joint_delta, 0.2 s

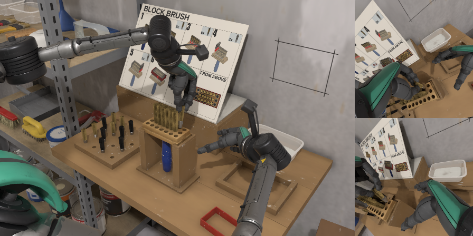R joints 57 47 -44 76 -71 55 -158, 615 -166 146, -19 86 -47, 98 13 -17, 96, tips 15 -12 123, 21 106 124, 4 106 125, -12 107 122, -28 104 102. L joints 102 0 -79 57 65 -89 60, 604 -72 226, -20 -2 -98, -98 -9 20, 5, tips 16 -36 124, 24 -56 125, 7 -55 125, -10 -43 56, -22 -42 51. Torso joints 231. Base. Camera -27 -575 692, 66 54 -53, 63 -78 -1

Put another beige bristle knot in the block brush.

Rt500500500i500500500m500500500r500500500l500500500 L496503499507498501504495t501489497i499506498m500505498r500500500l500500500 B500500500
